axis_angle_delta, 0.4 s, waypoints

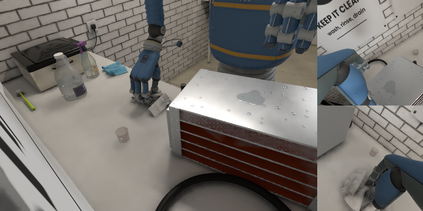R 638 -186 36, 0 0 -100, 98 18 0, 11, tips 28 61 194, 37 100 198, 7 95 198, -22 98 194. L 598 324 425, 0 0 -100, -100 0 0, 154, tips 26 17 196, 37 -167 198, 7 -168 200, -22 -169 194. Camera 1143 450 595, -52 -60 -61, -70 71 -11

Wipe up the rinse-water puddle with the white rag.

right position: -0.1 0.0 1.3; rotation: -0.26 0.96 -0.11 0.4; gripper: 0.0; thumb: 0.1 1.9 -0.7; index: 0.0 -1.7 -0.5; middle: 0.1 -1.0 -0.3; ring: 0.0 -0.6 0.0
left position: 0.0 0.0 0.0; rotation: 0.69 -0.72 -0.03 0.1
